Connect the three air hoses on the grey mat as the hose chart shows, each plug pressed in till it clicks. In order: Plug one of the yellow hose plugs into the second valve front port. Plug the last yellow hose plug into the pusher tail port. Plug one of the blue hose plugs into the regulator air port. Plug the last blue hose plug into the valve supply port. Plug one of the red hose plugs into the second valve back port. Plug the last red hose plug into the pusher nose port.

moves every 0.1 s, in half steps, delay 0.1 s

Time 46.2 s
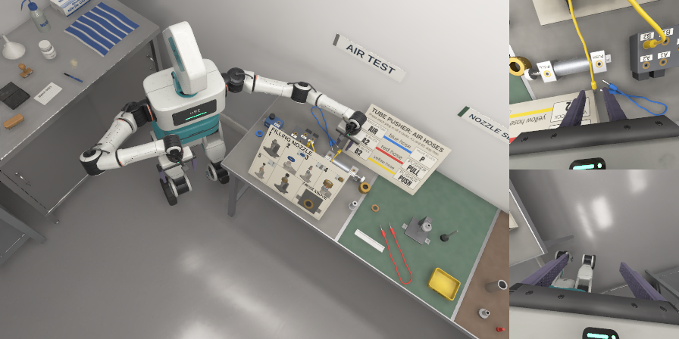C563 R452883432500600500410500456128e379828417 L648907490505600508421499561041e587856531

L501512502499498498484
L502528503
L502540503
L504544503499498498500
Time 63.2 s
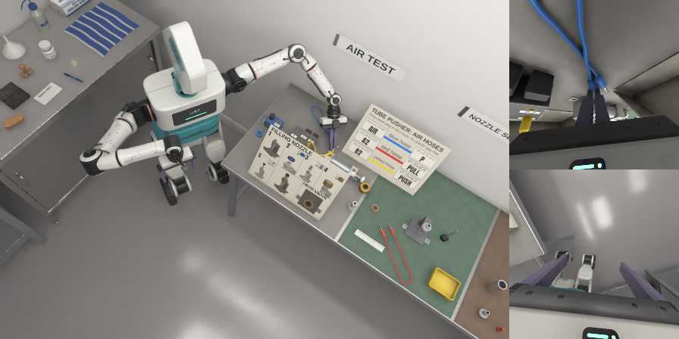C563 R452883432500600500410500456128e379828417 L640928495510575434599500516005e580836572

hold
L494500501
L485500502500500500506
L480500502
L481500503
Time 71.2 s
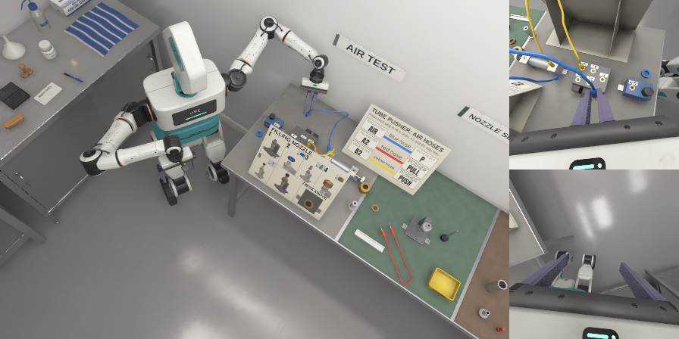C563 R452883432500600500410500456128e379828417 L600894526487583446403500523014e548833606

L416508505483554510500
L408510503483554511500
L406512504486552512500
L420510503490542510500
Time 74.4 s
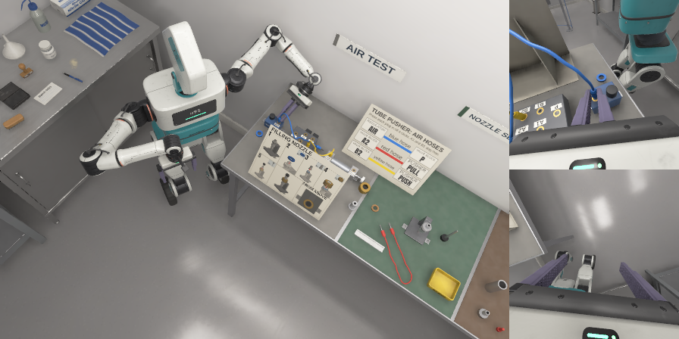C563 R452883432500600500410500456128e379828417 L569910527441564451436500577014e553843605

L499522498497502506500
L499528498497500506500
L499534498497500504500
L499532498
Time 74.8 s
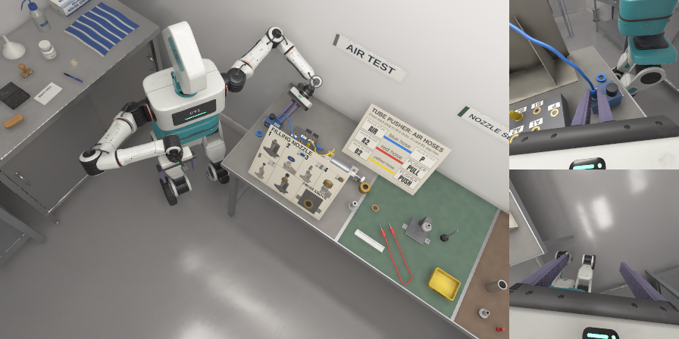C563 R451883432500600500410500456128e379828417 L569913527437559449437500578014e556845603

L499528498
L500528500500498500500
L500528500499498503500
L500528500507500496500e500506500
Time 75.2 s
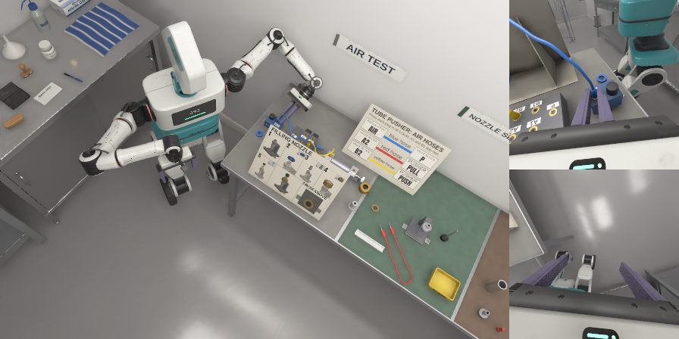C563 R451883432500600500410500456128e379828417 L569914527435554446437501577014e557846603

L499526498512500489500
hold
L500526500509500491500
hold
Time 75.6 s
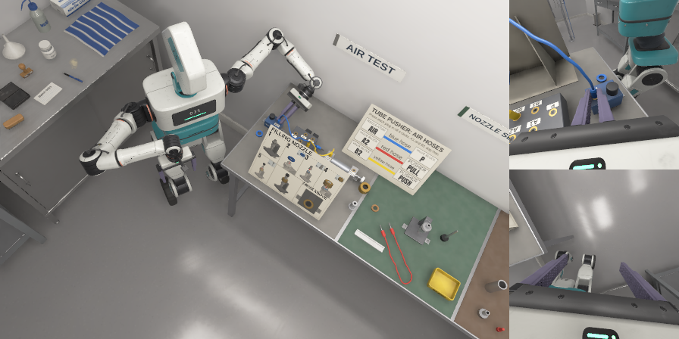C563 R451883432500600500410500456128e379828417 L569914527437557448437501578014e556847603

hold
L500532500505500497500
L500536500503500498500
hold
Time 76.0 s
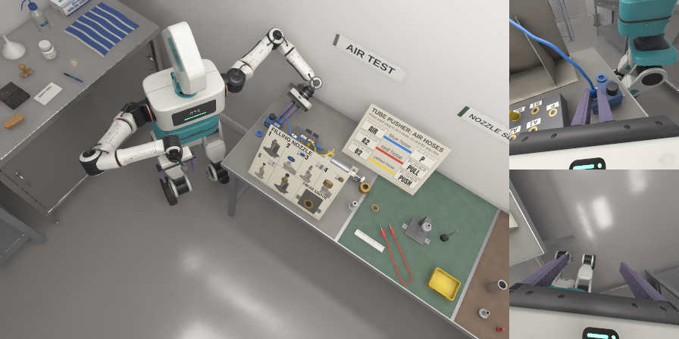C563 R451883432500600500410500456128e379828417 L569914527436555447437501578014e557847603

L500532500510500492500
L503516501516498484500
L504500503521498479510
L504496503514500483505
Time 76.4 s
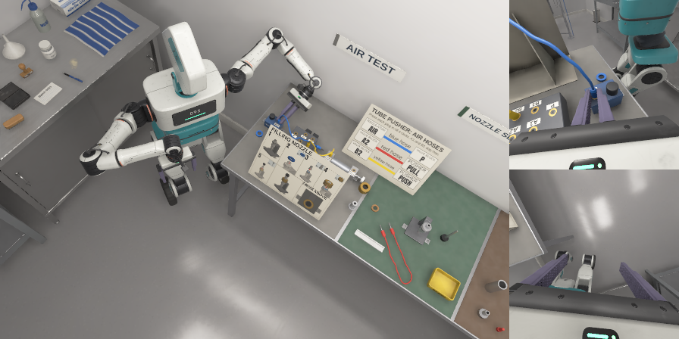C563 R451883432500600500410500456128e379828417 L569914527439561450437500577014e556846603

L503494501505500493500
hold
hold
hold
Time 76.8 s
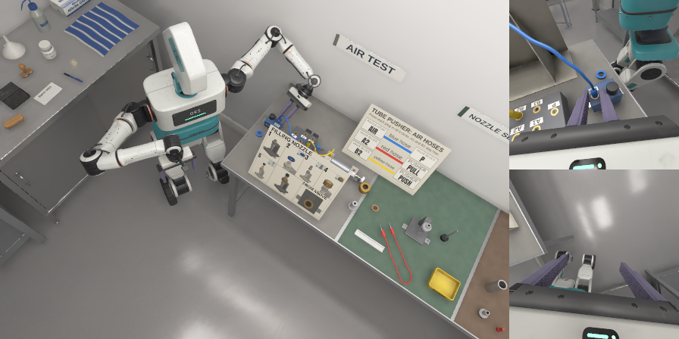C563 R452883432500600500410500456128e379828417 L569913527442566452437500577019e554844604

L501500502500500500514
L505488504
L509472509
L510458510
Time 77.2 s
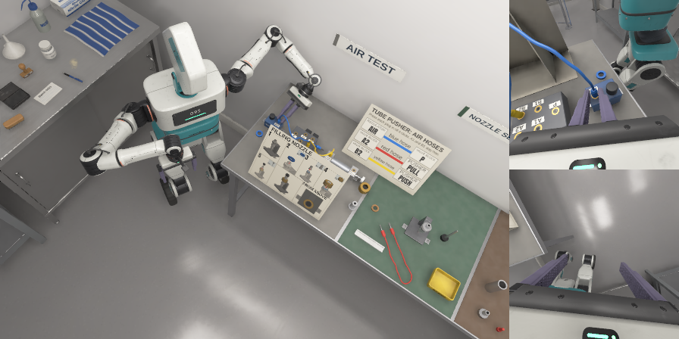C563 R452883432500600500410500456128e379828417 L570911528442566452437500577019e554844605

L509450509
L508446507
L507446505
L505456504
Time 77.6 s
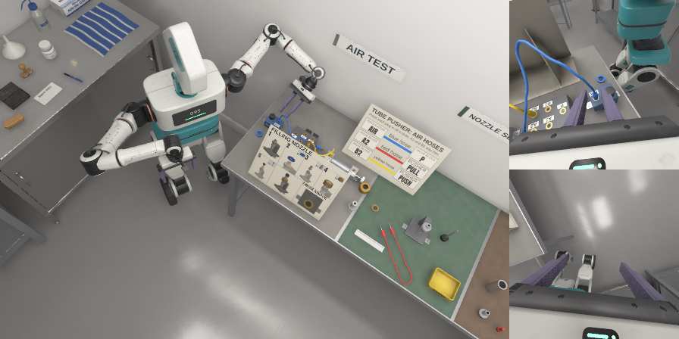C563 R452883432500600500410500456128e379828417 L572899530442566452437500577033e551841606

L504468503
L503484501
Le501508502
hold
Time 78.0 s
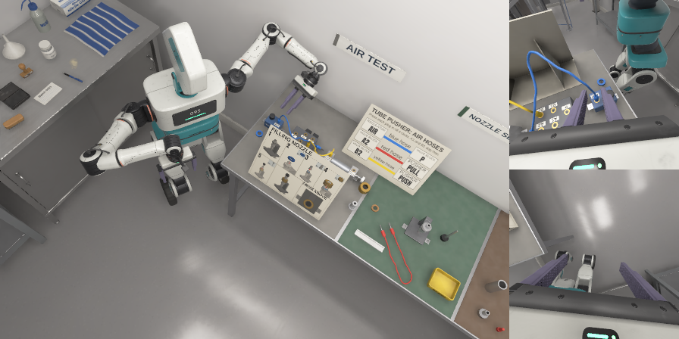C563 R452883432500600500410500456128e379828417 L573894530442566452437500577033e551841606

hold
hold
L501500502
L505500502501500497500
L511502503503500494500e503488496
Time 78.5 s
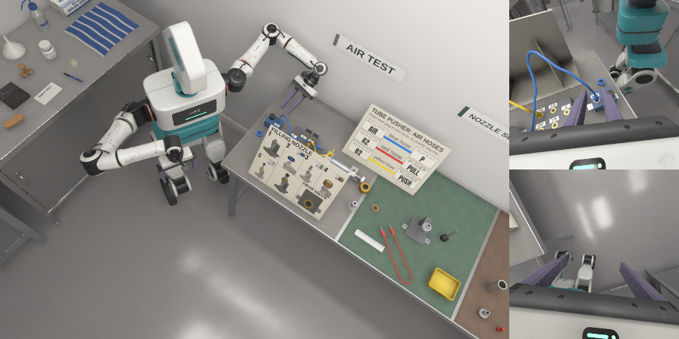C563 R452883432500600500410500456128e379828417 L573894530442566452437500577033e551842606

L516502505507502492500e505478493
L523502503509502488500e507478492
L530502504512504484500e509474488
L533500507513504482500e510468485
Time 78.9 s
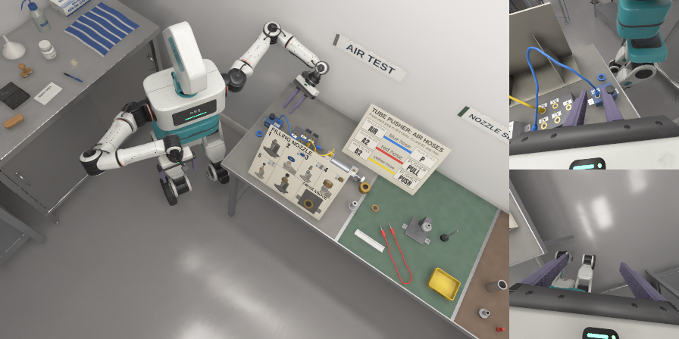C563 R452883432500600500410500456128e379828417 L577895531446571456437501578033e552838604

L539500504512506480500e511464483
L542500502513508479500e515462478
L545500498514508476500e517460472
L549498493516510475500e517462470
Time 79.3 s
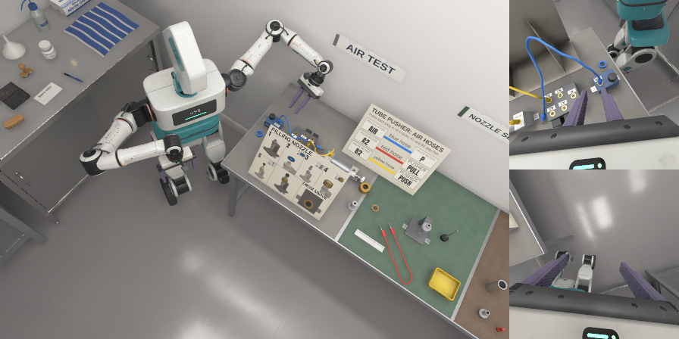C563 R452883432500600500410500456128e379828417 L585895532456583466441502581033e555831600

L552496491515514473500e522464465
L554496486515516473500e523464462
L553498480515518473500e523466460
L551500472513518474500e524472457
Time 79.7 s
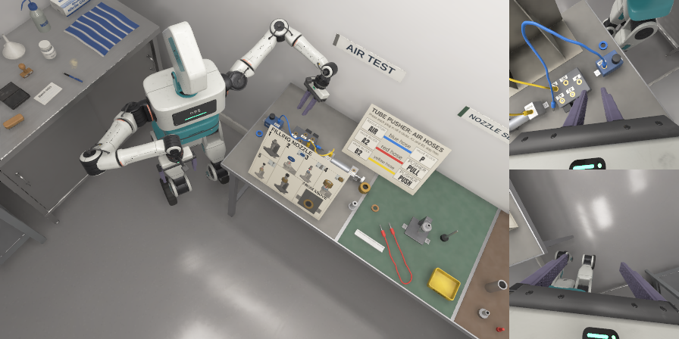C563 R452883432500600500410500456128e379828417 L596894530470593480451503587033e560822592

L550502466511520475500e525476454
L546504463511522478500e527480453
L543506458509522479500e527484453
L541510454507522480500e525488454
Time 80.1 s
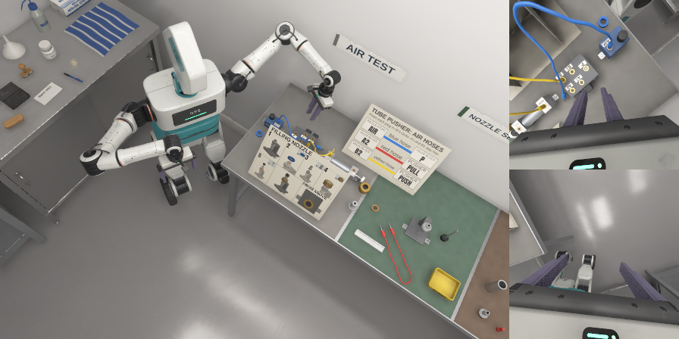C563 R452883432500600500410500456128e379828417 L607894522485599492466502594033e566817582

L536512453505522481500e523494455
L530514451505522484500e522498458
L526516451504522486500e522502461
L523518451500520488500e521506463
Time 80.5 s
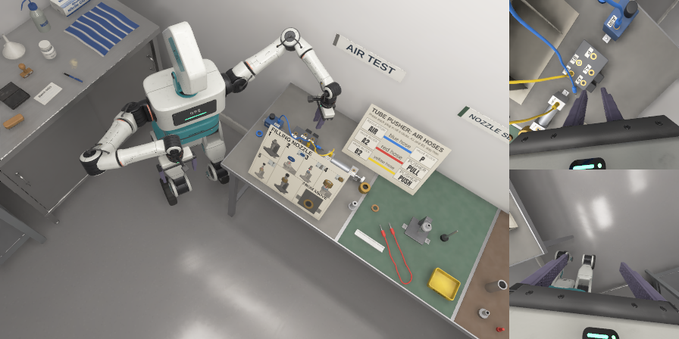C563 R452883432500600500410500456128e379828417 L615897512498600499482500598033e572816572

L519518455500518491500e517508470
L514518460500516491500e517510472
L512518464500514491500e514510476
L509516467499512494500e512510480
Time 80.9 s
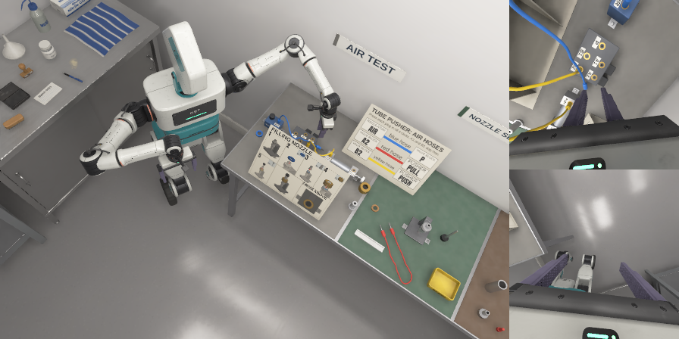C563 R452883432500600500410500456128e379828417 L619901502505600501496500600033e576817564

L506514474500510496500e510510485
L504512479498508497500e508508489
L503508485499506498500e505506493
L501504490499504498500e504506495
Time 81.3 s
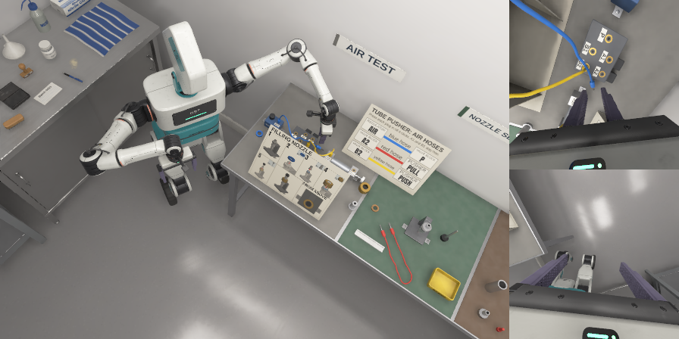C563 R452883432500600500410500456128e379828417 L620904496509600500505500600033e578819560

hold
hold
hold
L501514502500500500487
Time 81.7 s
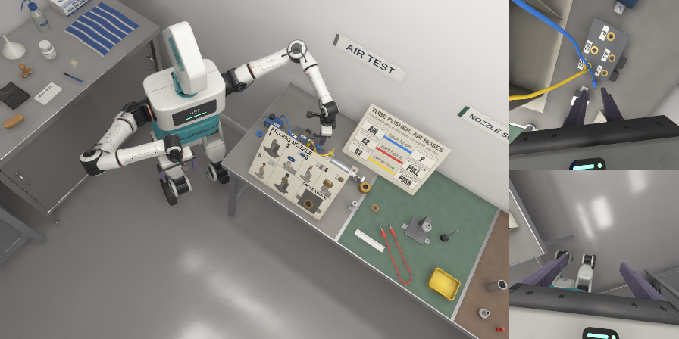C563 R452883432500600500410500456128e379828417 L620905495510600499506500600033e578820559

L503528501
L504540503
L504546503500498500500
L503540501
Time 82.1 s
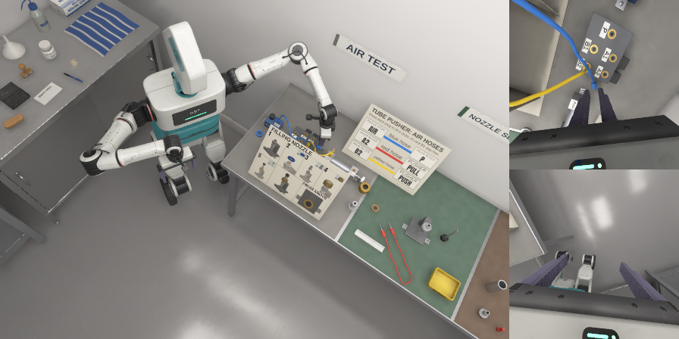C563 R452883432500600500410500456128e379828417 L621913495509600500506500600020e580823558

L502530499
L500526500
L500528500
L500524500
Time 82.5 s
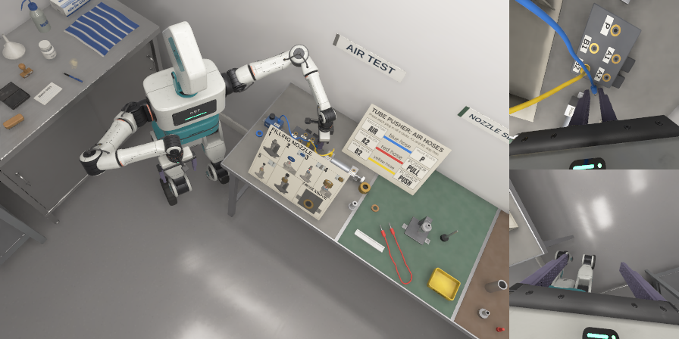C563 R452883432500600500410500456128e379828417 L621919495510600500506500600020e581825557

L500516500
L498508501
hold
hold
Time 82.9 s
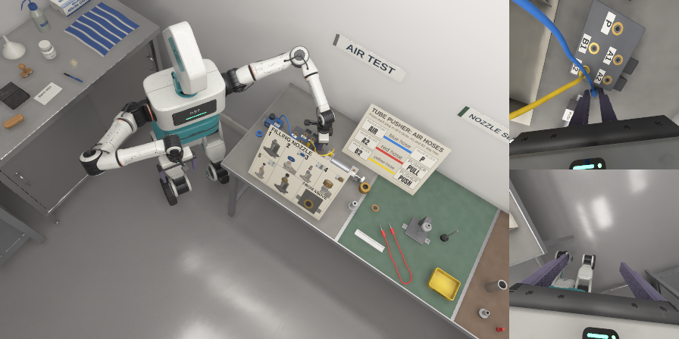C563 R452883432500600500410500456128e379828417 L621922495510600500506500600020e581826557

hold
L502502499
L502504499500500500479
hold
hold
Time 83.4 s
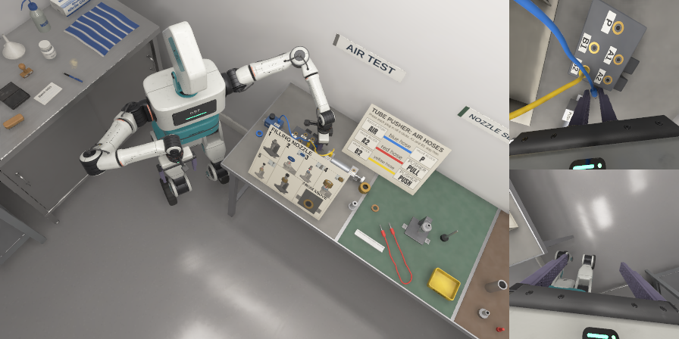C563 R452883432500600500410500456128e379828417 L621922495510600499506500600020e582826557

hold
hold
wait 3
L498470501
L498436501501498502500
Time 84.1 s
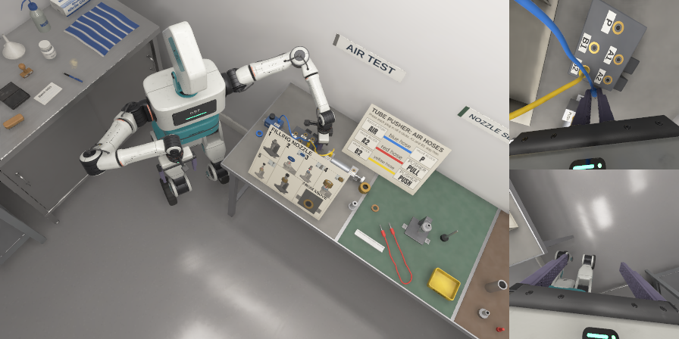C563 R452883432500600500410500456128e379828417 L621921495509600500505500600014e581825557

L491408505500490512500
L482394512499480523500
L465396519498472533500
L448408526497466540500
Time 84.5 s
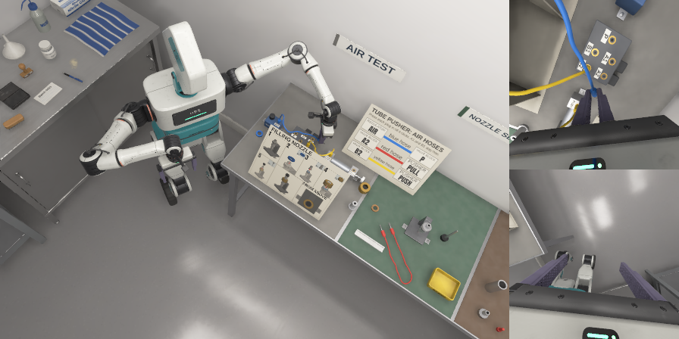C563 R452883432500600500410500456128e379828417 L618901497498600499495501600014e578820560

L439432534495462544500
L434458537490462544500e492522548
L432484538488464544500e484518557
L434502537487464542500e475512562
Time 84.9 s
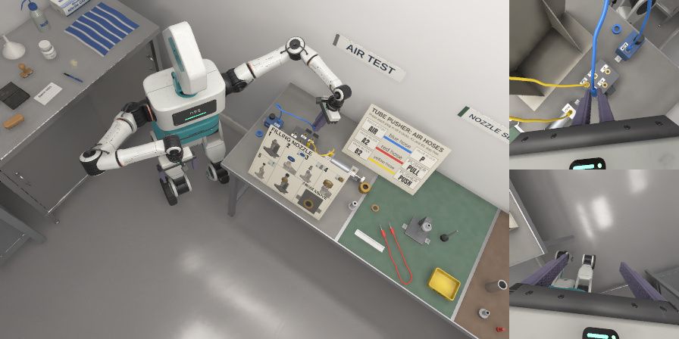C563 R452883432500600500410500456128e379828417 L607888503473596490471501596014e577822567

L440522531485464538500e471506559
L449538528483466535500e467498552
L463542523483470530500e475498537
L475540516485476522500
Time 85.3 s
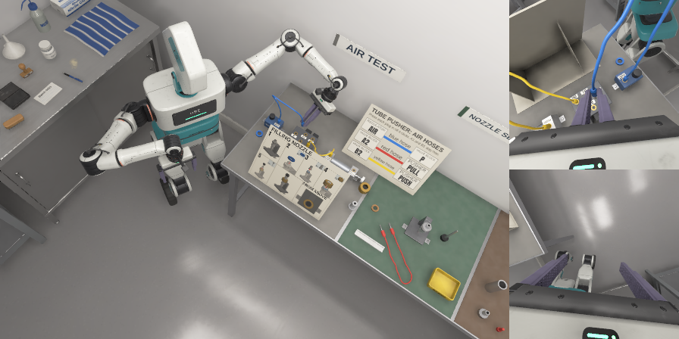C563 R452883432500600500410500456128e379828417 L593893511451580466444500583014e569823582

L486528508492486514500
L495512503
hold
L500500500500500500500
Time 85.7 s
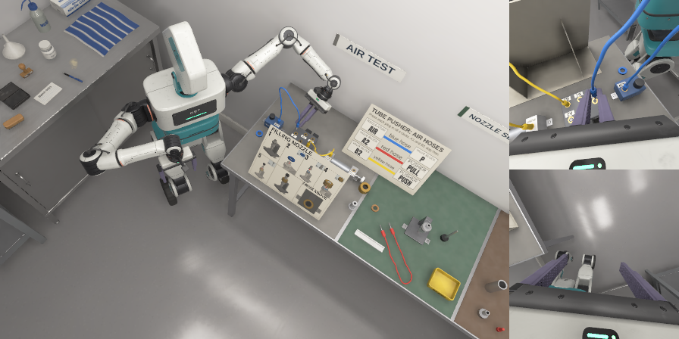C563 R452883432500600500410500456128e379828417 L591898513447574457437500577014e569824584

hold
hold
hold
hold
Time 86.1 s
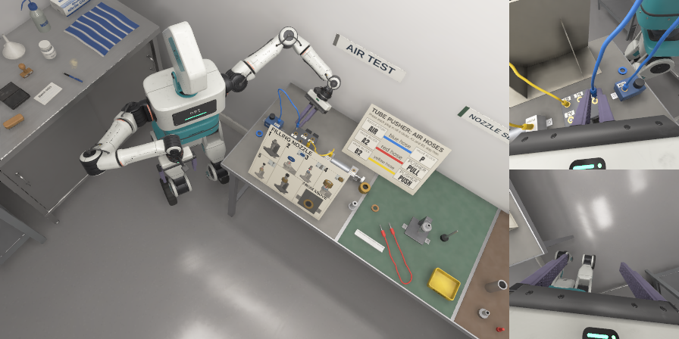C563 R452883432500600500410500456128e379828417 L591898513447573457436500577014e569824584

hold
hold
hold
hold
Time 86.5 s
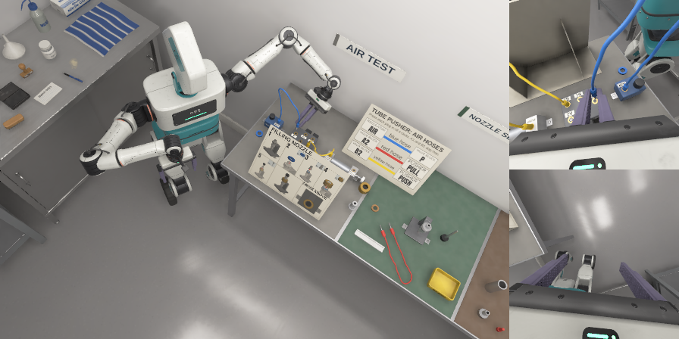C563 R452883432500600500410500456128e379828417 L591898513447573457436500577014e569824584

L501510497498500501500
L502522495496500505500
L502526492496500505500
L503526494496500505500
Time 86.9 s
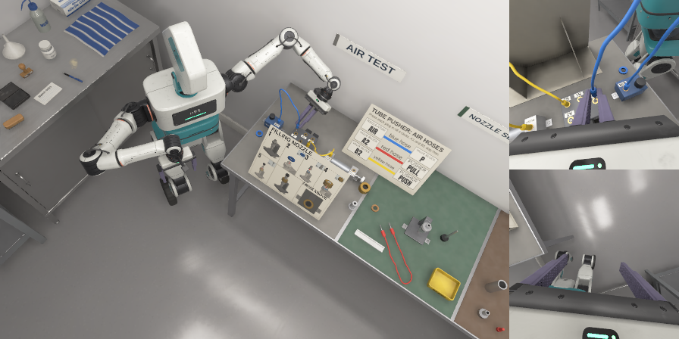C563 R452883432500600500410500456128e379828417 L591900512446572456436500577014e570826583

L501522497
L500520500
L500516500
L500514500
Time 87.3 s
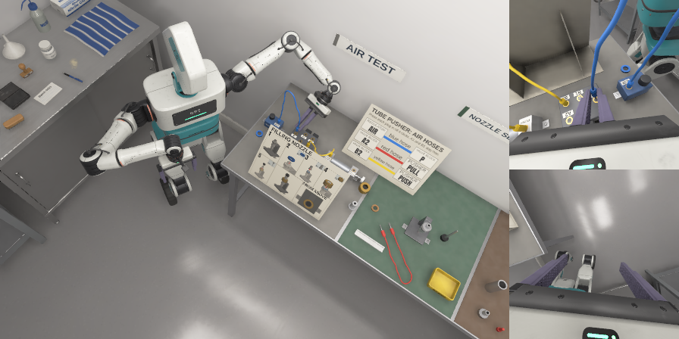C563 R452883432500600500410500456128e379828417 L591906511445570455436500577014e572830582

L500512500
L500516500
L500522500500500500500
L500528500499500503500
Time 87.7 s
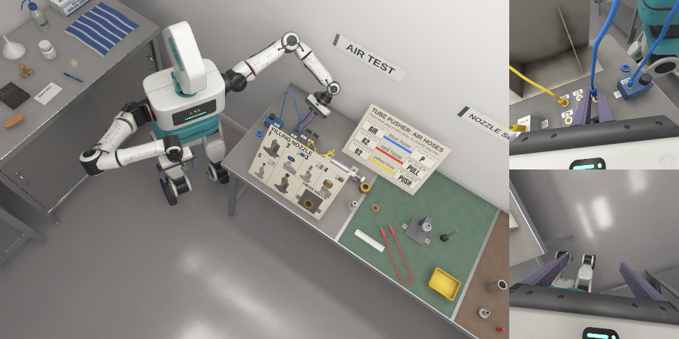C563 R451883432500600500410500456128e379828417 L591907511444569454437500577014e572830582

hold
L498512497
hold
hold
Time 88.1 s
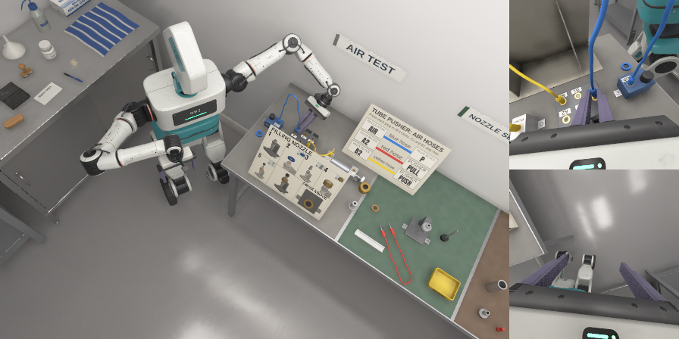C563 R452883432500600500410500456128e379828417 L591910512443568454437500577014e573832582

hold
hold
L498512497
L496520497498500501500
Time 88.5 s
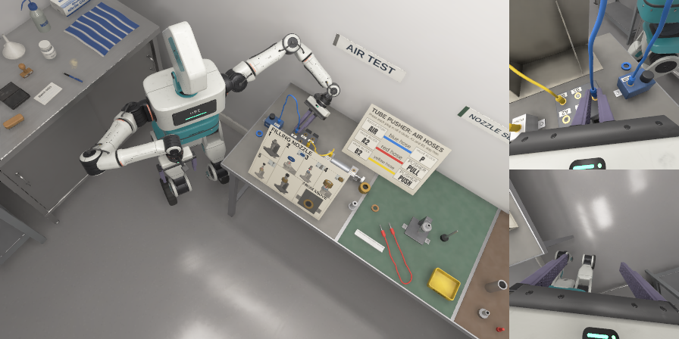C563 R452883432500600500410500456128e379828417 L591910511444568454437500577014e573832581

L496524497497500504500
L496530497497500506500
L496534497497500506500
L496540497497500504500
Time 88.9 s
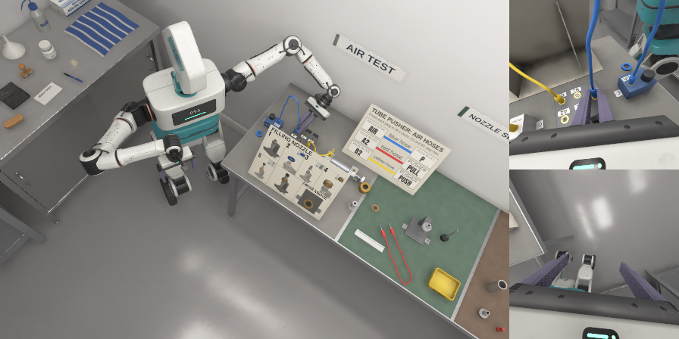C563 R451883432500600500410500456128e379828417 L591913512441563450436501577014e575836581

L496536497
L496532497
L498534497503500501500
L499534498502500503500
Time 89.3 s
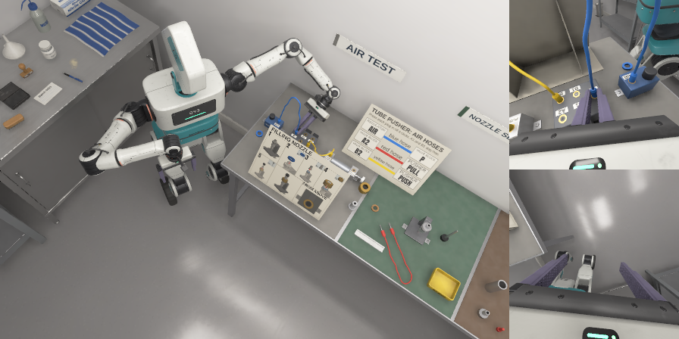C563 R451883432500600500410500456128e379828417 L591914511439561449437501577014e576837580

L498534497505500497500
L496534497510500490500
L496534497512498489500
hold
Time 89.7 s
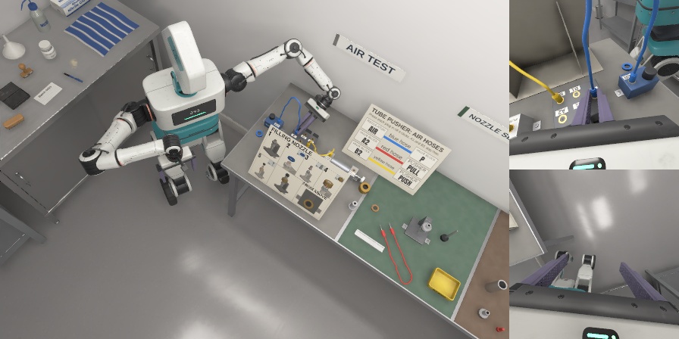C563 R451883432500600500410500456128e379828417 L591914511439561449437501577014e576838580

hold
L498536497505500497500
L498538497503500501500
L498538497506500499500
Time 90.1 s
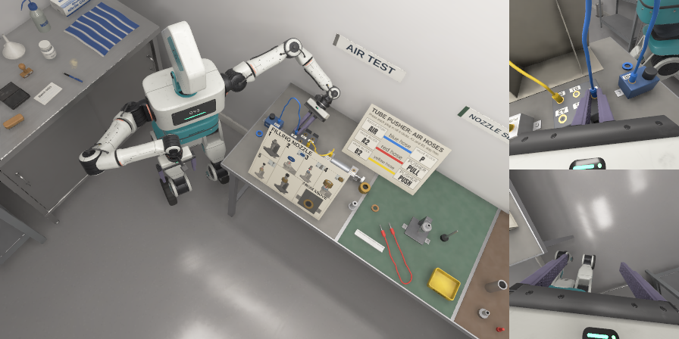C563 R451883432500600500410500456128e379828417 L591914511439561449436502577014e576837580

L498534497510500492500
L499518498515500485500
L500502500517500481510
L500500500513500486505
